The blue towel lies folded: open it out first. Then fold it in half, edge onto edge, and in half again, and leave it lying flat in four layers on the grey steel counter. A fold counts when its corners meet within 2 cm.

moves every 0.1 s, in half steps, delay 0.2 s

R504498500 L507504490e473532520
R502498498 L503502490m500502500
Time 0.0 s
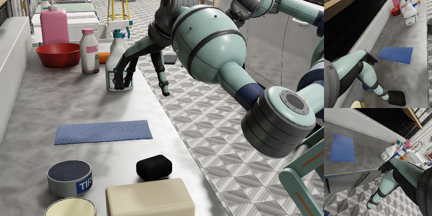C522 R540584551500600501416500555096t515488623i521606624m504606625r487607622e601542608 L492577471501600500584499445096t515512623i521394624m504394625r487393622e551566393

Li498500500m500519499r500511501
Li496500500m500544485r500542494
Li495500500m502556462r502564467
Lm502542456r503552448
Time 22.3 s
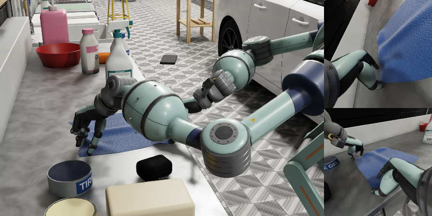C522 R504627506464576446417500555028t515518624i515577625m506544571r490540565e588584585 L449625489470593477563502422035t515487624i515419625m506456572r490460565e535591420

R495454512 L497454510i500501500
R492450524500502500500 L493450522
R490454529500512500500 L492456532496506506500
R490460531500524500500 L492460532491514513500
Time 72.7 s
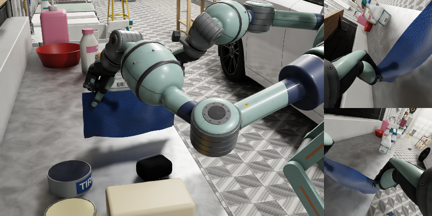C522 R506595521476597491465500594000t519538626i521552626m506545563r490543556e580550563 L455597501460591486535501406000t514466625i517451625m507454562r489456556e530582423

hold
hold
hold
hold
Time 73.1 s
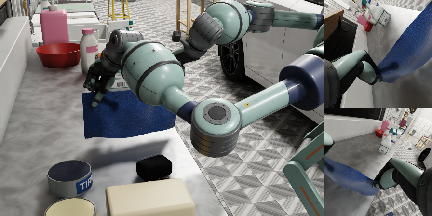C522 R506595521476597491465500594000t519538626i521552626m506545563r490543556e580550563 L455597501460591486535501406000t514466625i517451625m507454562r489456556e530582423

hold
hold
hold
hold
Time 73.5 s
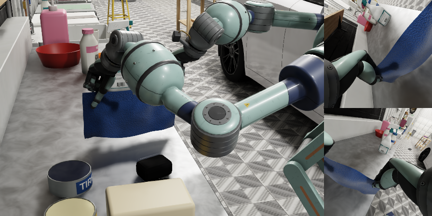C522 R506595520476597491465500594000t519538626i521552626m506545563r490543556e580550563 L455597501460591486535501406000t514466625i517451625m507454562r489456556e530582423

hold
hold
hold
hold
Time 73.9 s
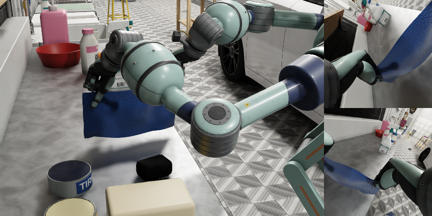C522 R506595520476597491465500594000t519538626i521552626m506545563r490543556e580550563 L455597501460591486535501406000t514466625i517451625m507454562r489456556e530582423

hold
hold
hold
hold
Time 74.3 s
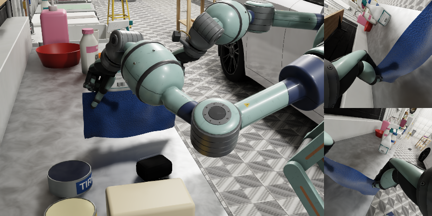C522 R506595520476597491465500594000t519538626i521552626m506545563r490543556e580550563 L455597501460591486535501406000t514466625i517451625m507454562r489456556e530582423

hold
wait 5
R490512523498500498500 L492516528498500500500
R480524553496500496500 L480532557494500500500
R473530572492500495500 L475536573492500497500t502483494i503516493
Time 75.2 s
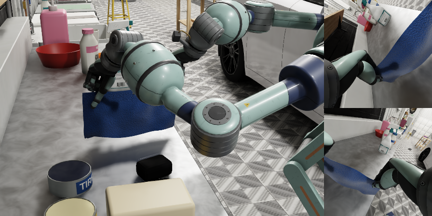C522 R505596522477597491465500594000t519538626i521552626m506545562r490543556e580551564 L455598502460591486535501406000t514466625i517451625m507454562r489456556e529583425

R475528576492500497500 L475526573492500497500t502484495i503515494
R477524573494500498500 L477522569492500497500t502481494i503518492
R480520565494500498500 L480520563494498500500t503478492i504520490
R482526559494500498500 L480520559494500500500t503475491i505523489
